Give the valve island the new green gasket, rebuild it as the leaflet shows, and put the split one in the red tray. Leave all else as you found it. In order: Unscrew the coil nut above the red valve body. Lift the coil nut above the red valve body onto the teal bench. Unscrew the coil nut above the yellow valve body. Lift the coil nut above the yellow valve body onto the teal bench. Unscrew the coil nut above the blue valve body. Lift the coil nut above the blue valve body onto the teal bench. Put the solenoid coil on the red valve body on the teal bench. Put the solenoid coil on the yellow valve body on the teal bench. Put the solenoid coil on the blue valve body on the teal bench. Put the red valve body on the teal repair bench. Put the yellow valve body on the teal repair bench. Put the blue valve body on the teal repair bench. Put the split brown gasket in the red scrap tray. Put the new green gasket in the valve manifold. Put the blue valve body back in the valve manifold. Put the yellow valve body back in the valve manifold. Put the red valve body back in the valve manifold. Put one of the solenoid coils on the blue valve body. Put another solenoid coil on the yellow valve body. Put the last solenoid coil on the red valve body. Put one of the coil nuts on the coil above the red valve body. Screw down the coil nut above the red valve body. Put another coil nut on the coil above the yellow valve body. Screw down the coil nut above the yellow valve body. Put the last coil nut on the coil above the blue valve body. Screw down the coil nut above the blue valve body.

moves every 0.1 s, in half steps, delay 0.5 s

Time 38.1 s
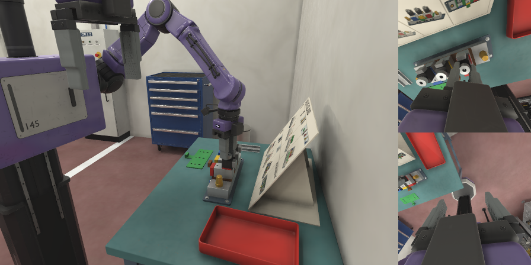C520 R464515345501600501452501412094e384473322 L521589429500600499437499423025e470478466

L500496500501380498500e480498454
L500496500501386498500
L500496500500418500500
hold
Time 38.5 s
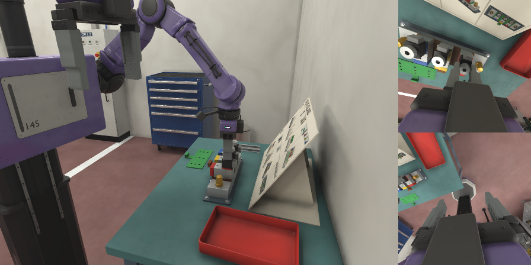C520 R464515345501600501452501412094e384473322 L521589429500600500492500400025e467477459

L500496500500484500500
hold
hold
hold
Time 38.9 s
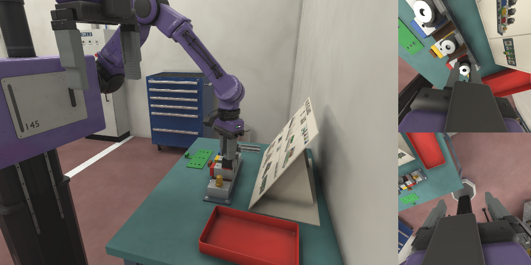C520 R464515345501600501452501412094e384473322 L521589428500600500557500418025e464476450

L500496500500456500500
L500496500500414500500
L500496500500380500500
L500496500501368498500
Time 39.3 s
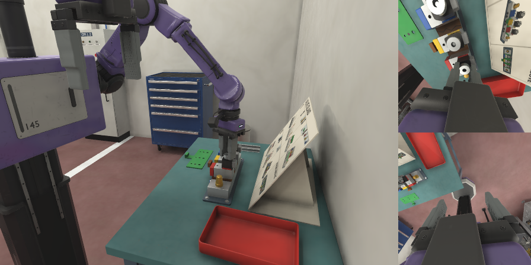C520 R464515345501600501452501412094e384473322 L521589428500600500566500425025e463476448

L500496500503364499500
L500496500503364499500
L500496500502364501500
L500496500500370500500
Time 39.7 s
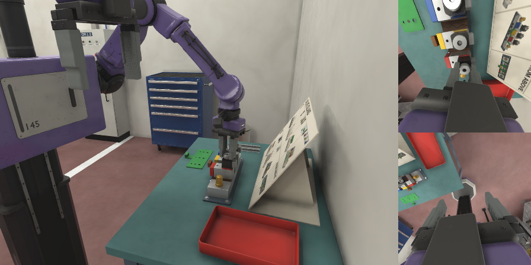C520 R464515345501600501452501412094e384473322 L521589428500600499584500446025e462477446

L500496500500406500500
hold
hold
hold
